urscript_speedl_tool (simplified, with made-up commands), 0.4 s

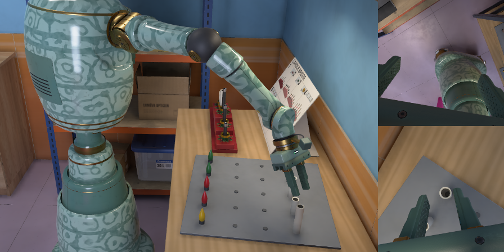R 324 694 950, 32 87 -38, -77 0 -64, 36. L -297 638 1891, 0 100 0, 73 0 -69, 110. Base. Camera 849, 1 47 88, 100 -1 0

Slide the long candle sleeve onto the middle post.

right: speedl(in_tool([0.006, 0.008, 0.035, -0.02, -0.01, 0.03]), a=5)
right: rq_move(173)
left: speedl(in_tool([0.000, 0.000, 0.000, 0.00, 0.00, 0.00]), a=5)
left: rq_move(0)
set_base([0.000, 0.000, 0.000])
